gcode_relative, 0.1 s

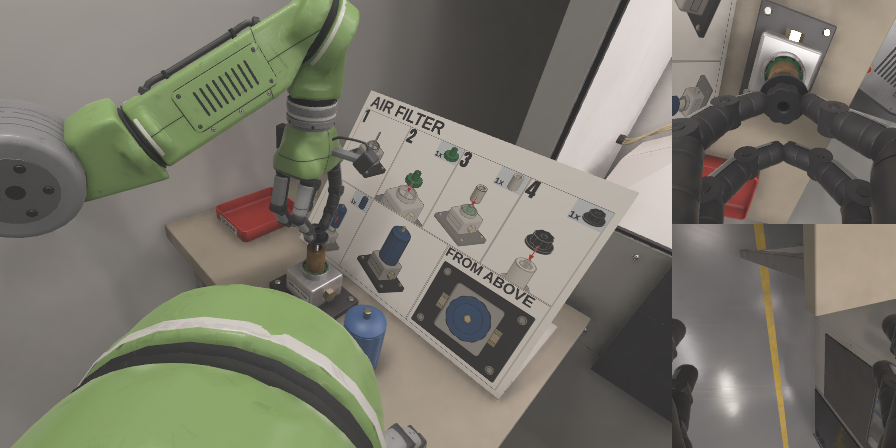R 442 -117 997, 33 8 -94, 92 21 34, 126, tips 18 -74 147, 18 74 147, -18 74 147, -18 -74 147. L 540 231 1019, 0 0 -100, -84 -55 0, 19, tips 19 17 146, 18 -18 147, -18 -6 142, -18 6 142. Base. Camera 360 -178 1338, 40 71 -58, 90 -43 8

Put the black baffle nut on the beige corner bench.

T2 G91 G1 X-5.7 Y11.0 Z2.7 A0.0 B0.0 C-9.5 S4.6
